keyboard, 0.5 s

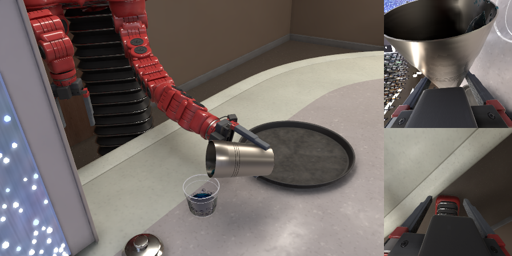R -391 478 888, 0 100 0, -100 0 -2, 80. L 130 497 666, 69 21 -69, -24 97 5, 77. Camera 626, -4 51 86, 100 7 0

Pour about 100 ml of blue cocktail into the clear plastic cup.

L> x10
